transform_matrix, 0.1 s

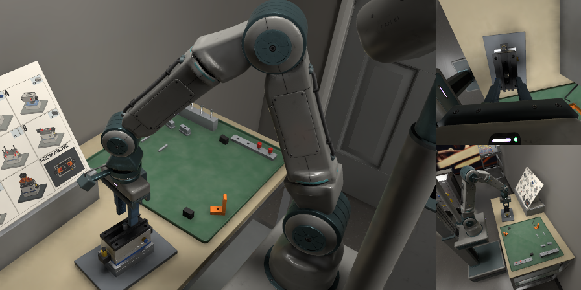R 427 158 146, 0 0 -100, 99 -17 0, 33. Base. Camera -101 662 922, 41 -67 -62, -81 -58 8
matrix: 0.167 0.986 0.002 0.427 0.986 -0.167 0.002 0.158 0.002 0.002 -1.000 0.146; gripper: 0.033
base: 0.000 0.000 0.000

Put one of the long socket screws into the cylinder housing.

matrix: 0.260 0.965 0.002 0.441 0.965 -0.260 0.001 0.114 0.002 0.002 -1.000 0.166; gripper: 0.024
